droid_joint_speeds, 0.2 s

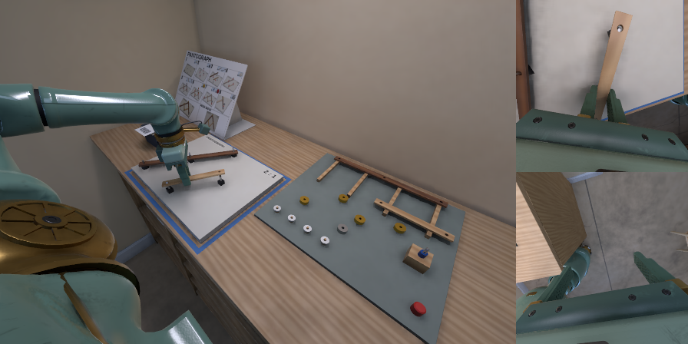R joints 169 83 -133 107 164 -147 83, 380 -469 1098, 0 0 -100, 0 -100 0, 110. L joints 55 103 -58 108 125 -86 -3, 354 526 906, 4 -9 -100, -56 -83 5, 19. Torso joints 265. Base. Camera 159 59 1310, 56 53 -63, 69 -73 0

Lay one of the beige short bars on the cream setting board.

[0.00, 0.00, 0.00, 0.00, 0.00, 0.00, 0.00, 0.00, -0.01, -0.02, -0.03, -0.01, -0.04, 0.04, -0.02, 1.00, 0.000, 0.000, 0.000, 0.00]
